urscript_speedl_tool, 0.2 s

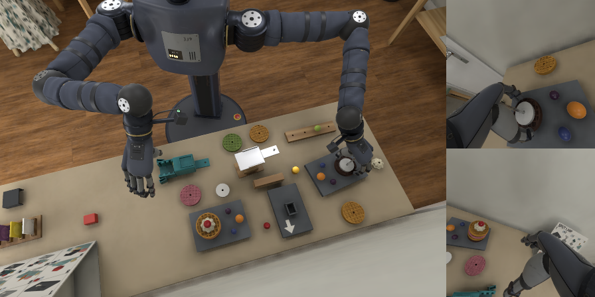R -199 671 205, 0 100 0, -13 0 -99, 96, tips 15 -12 123, 21 106 124, 4 106 125, -13 107 122, -28 104 102. L 435 884 300, -1 100 0, -74 -1 67, 64, tips 15 -7 124, 24 -86 125, 6 -86 125, -10 -40 66, -22 -39 59. Camera 932, -2 92 38, 100 2 0

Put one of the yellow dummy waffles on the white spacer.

speedl(in_tool([0.000, 0.000, 0.000, 0.00, 0.00, 0.00]), a=5) # right
rq_move(0) # right
set_thumb([0.000, 0.000, 0.000]) # right
set_index([0.000, 0.000, 0.000]) # right
set_middle([0.000, 0.000, 0.000]) # right
set_ring([0.000, 0.000, 0.000]) # right
set_little([0.000, 0.000, 0.000]) # right
speedl(in_tool([-0.005, 0.001, -0.148, 0.00, 0.00, 0.00]), a=5) # left
rq_move(85) # left
set_thumb([0.000, 0.000, 0.000]) # left
set_index([0.000, 0.000, 0.000]) # left
set_middle([0.000, 0.000, 0.000]) # left
set_ring([0.000, 0.000, 0.000]) # left
set_little([0.000, 0.000, 0.000]) # left
